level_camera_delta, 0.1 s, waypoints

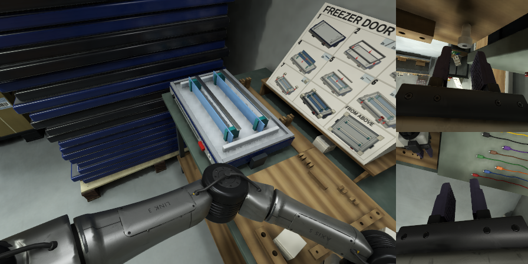R 331 240 -196, 27 92 28, 72 0 -69, 25. L 278 570 -5, -44 81 -38, 65 0 -76, 33. Base. Head 44 48. Camera 623, 0 74 67, 100 0 0

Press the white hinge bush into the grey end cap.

R500500499499501500500 L500510500500499500500 E500500
